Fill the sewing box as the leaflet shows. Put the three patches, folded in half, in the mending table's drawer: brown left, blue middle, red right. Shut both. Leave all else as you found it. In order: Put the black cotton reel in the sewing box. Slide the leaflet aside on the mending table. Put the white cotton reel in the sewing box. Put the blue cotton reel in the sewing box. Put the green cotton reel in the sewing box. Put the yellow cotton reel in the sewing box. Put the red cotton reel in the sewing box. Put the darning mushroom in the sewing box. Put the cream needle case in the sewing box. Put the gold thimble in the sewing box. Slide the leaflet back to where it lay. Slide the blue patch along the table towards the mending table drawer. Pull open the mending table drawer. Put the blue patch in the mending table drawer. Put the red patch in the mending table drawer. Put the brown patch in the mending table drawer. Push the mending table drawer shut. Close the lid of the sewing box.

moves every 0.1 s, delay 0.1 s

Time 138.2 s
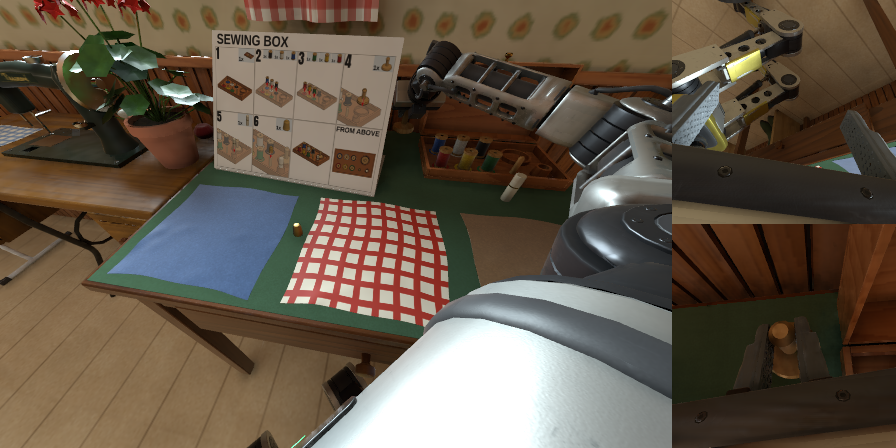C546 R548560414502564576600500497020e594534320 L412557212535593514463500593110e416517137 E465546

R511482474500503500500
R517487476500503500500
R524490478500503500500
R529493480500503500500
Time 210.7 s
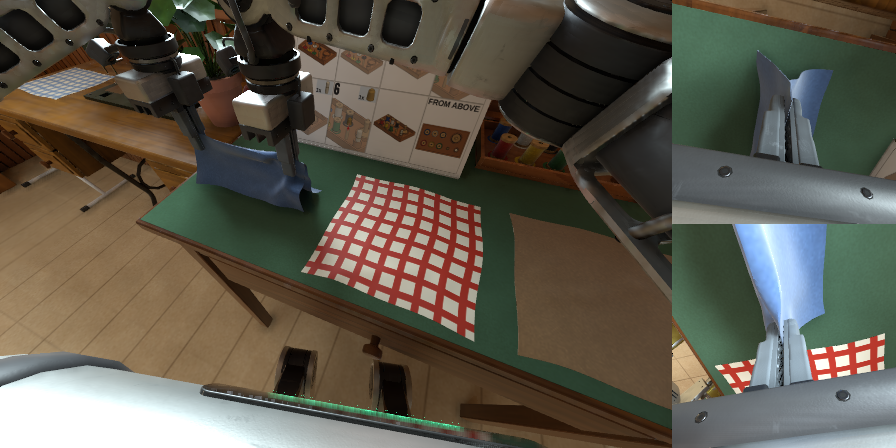C552 R482560326501600499539500592003e547516299 L436560344500600500539500592002e392528292 E508552

R502480506e497484496 L502479506e506481504
R501486504e498488497 L501486504e505487501
R501492502e499492498 L501491503e503491501
Re500495499
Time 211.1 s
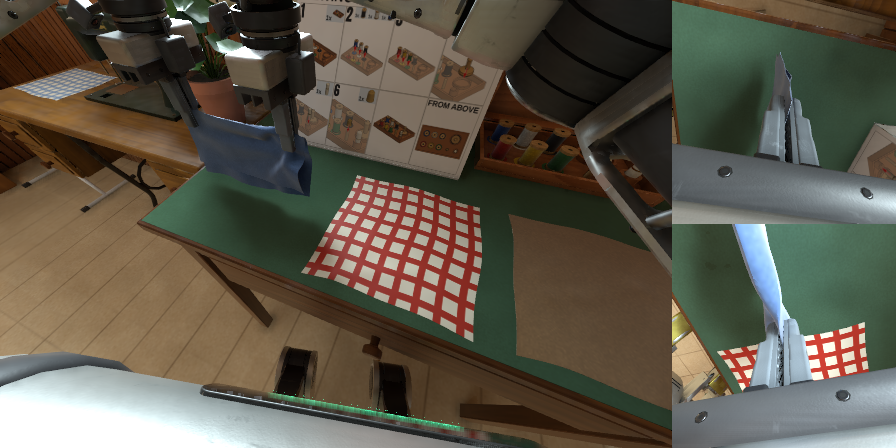C552 R482552328501600499539501592003e545511298 L437551347500600500539500592002e394520294 E508552

R500499501
hold
hold
hold
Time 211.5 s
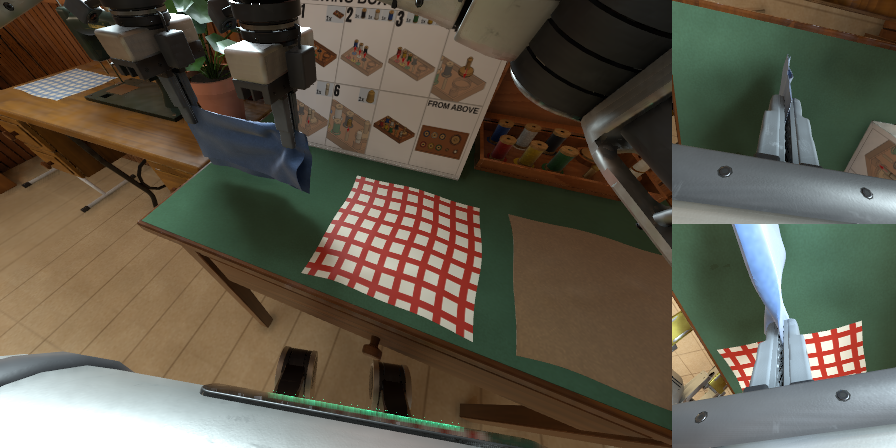C552 R482551329501600499539500592003e545510297 L437551347500600500539500592002e394520294 E508552

R501500500 L501500501
R502500501 L502500502 B499500502
R503500503 L503500503500501500500 B498500506
R503500504500501500500 L503500505 B496500509
